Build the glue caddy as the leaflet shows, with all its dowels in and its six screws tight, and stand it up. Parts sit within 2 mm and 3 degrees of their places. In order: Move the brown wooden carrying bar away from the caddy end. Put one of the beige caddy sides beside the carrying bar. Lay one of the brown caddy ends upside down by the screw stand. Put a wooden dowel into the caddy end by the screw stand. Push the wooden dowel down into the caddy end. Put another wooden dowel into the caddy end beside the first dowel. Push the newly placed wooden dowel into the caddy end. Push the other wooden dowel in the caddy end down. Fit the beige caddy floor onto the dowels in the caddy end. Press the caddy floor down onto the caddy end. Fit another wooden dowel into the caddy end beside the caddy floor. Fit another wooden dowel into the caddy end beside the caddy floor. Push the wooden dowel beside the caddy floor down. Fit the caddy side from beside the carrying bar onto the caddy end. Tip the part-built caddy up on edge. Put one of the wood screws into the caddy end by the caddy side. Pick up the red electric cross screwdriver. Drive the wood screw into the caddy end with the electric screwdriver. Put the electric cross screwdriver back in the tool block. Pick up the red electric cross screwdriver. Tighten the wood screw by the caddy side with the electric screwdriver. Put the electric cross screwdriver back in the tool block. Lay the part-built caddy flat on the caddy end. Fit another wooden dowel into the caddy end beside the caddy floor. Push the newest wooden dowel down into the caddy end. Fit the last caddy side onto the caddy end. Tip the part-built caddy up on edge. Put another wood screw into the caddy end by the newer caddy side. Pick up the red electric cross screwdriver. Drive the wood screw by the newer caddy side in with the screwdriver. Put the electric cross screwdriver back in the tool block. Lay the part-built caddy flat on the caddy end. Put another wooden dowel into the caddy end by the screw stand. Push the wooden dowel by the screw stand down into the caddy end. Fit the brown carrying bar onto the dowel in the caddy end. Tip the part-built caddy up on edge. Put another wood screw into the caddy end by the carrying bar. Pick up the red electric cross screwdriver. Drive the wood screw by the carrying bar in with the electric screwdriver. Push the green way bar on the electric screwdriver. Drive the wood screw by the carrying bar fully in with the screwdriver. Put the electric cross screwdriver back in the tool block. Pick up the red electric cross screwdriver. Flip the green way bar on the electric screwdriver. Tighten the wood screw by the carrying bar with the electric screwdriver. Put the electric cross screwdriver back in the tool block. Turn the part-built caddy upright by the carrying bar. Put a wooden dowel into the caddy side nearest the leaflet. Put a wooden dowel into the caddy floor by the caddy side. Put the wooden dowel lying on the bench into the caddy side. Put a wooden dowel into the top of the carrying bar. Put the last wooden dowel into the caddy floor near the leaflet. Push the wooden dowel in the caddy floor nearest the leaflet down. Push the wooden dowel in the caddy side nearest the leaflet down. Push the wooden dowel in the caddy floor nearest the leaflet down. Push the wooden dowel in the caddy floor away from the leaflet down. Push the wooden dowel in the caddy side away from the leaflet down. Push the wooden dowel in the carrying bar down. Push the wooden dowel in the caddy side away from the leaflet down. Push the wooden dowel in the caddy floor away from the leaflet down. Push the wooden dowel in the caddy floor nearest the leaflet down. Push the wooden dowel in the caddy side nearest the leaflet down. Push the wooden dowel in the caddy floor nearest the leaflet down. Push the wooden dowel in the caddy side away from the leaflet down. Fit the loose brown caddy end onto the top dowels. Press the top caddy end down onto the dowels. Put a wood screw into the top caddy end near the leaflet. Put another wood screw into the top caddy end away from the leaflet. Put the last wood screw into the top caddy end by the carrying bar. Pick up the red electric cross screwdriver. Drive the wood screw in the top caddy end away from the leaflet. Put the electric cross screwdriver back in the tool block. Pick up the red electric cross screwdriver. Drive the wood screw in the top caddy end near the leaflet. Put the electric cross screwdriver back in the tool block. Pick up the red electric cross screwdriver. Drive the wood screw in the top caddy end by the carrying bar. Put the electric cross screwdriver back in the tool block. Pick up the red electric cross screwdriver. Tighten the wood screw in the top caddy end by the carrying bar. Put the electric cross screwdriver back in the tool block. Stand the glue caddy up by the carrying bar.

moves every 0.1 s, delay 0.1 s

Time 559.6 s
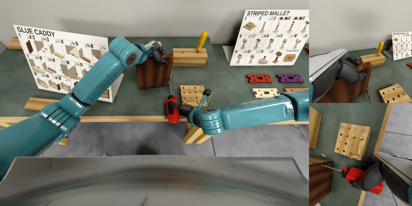C562 R523637319431543558557582506035t515520624i520570626m504571625e603565288 L511605358567574501504498400011t517465624i520438625m504439625e430591284 E500562

R497496501503500480500
R497496501503500480500
R498497502503500481500
R498497503503500481500
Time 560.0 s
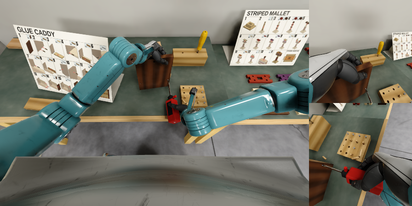C562 R523636319445559559577563509035t515520624i520571626m504571625e592566295 L511605358567574501504498400011t517465624i520438625m504439625e430591284 E500562

R497497503503500480500
R496497503503500480500
R496497502503500480500
R497498502503500483500
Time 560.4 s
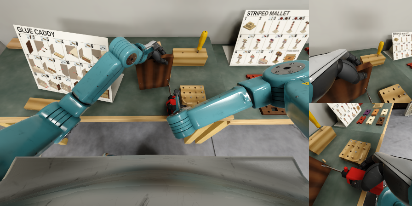C562 R522636319462569561591541511035t515520624i520571626m504571625e581567299 L511605358567574501504498400011t517465624i520438625m504439625e430591284 E500562

R499499502501500496500
R501500503499500511500
R503501502498500518500
R503501501498500520500
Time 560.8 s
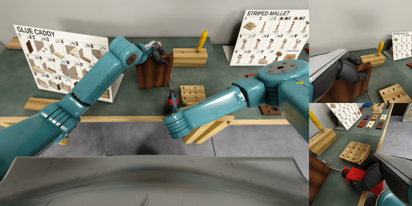C562 R523636319461569561590541510035t515520624i520570626m504571625e578567300 L511605358567574501504498400011t516465624i520438625m504439625e430591283 E500562

R502501501498500520500
R501501502498500520500
R501501503498500520500
R501501502498500520500
